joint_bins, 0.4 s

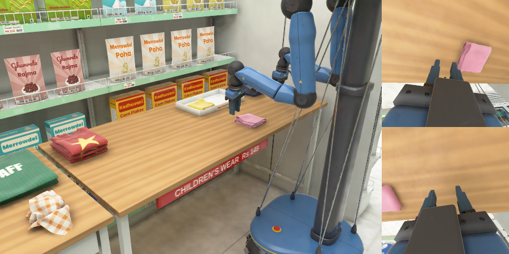R joints 2 -15 127 3 -105 1, 355 -215 902, 12 5 -99, -3 -100 -5, 50. L joints 12 -17 129 13 -107 -9, 338 223 910, 12 -19 -97, -3 -98 19, 28. Torso joints 737. Base. Camera -518 1423 1454, 64 -66 -40, -72 -69 -1

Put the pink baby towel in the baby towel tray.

90 127 127 130 131 167 135 150 141 124 126 122 107 88 128 128 128 128
